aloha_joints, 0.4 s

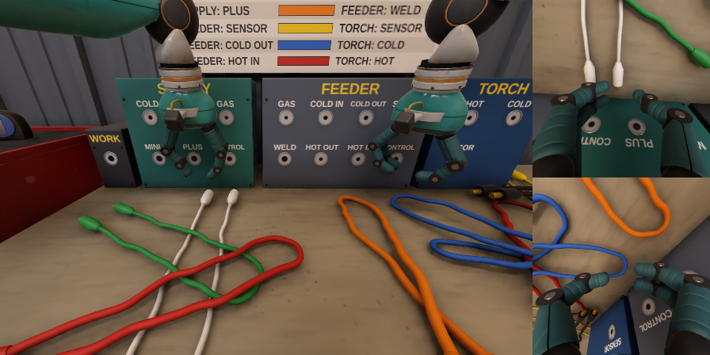R joints 108 63 -107 96 93 -62 16, 538 -252 74, 18 -8 -98, 77 63 9, 30, tips 0 -24 130, 12 23 131, -12 23 131. L joints 87 45 -69 83 78 -84 -32, 567 131 75, 17 1 -99, -3 100 1, 32, tips 0 25 145, 12 -23 147, -12 -24 147. Torso joints 473. Base. Head 0 23. Camera 201 0 211, 92 0 -39, 0 -100 0
[1.526, 0.786, -1.206, 1.455, 1.357, -1.472, -0.557, 0.25, 0.000, 0.025, 0.145, 0.012, -0.023, 0.147, -0.012, -0.024, 0.147, 1.880, 1.105, -1.862, 1.680, 1.621, -1.090, 0.273, 0.24, 0.000, -0.024, 0.130, 0.012, 0.023, 0.131, -0.012, 0.023, 0.131, 0.473, 0.000, 0.000, 0.000, 0.001, 0.398]

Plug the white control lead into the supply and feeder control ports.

[1.517, 0.774, -1.206, 1.435, 1.346, -1.450, -0.580, 0.25, 0.000, 0.025, 0.145, 0.012, -0.024, 0.147, -0.012, -0.024, 0.147, 2.023, 1.320, -1.787, 2.006, 1.684, -1.234, -0.070, 0.24, 0.000, -0.024, 0.130, 0.012, 0.023, 0.130, -0.012, 0.023, 0.131, 0.473, 0.000, 0.000, 0.000, 0.002, 0.397]
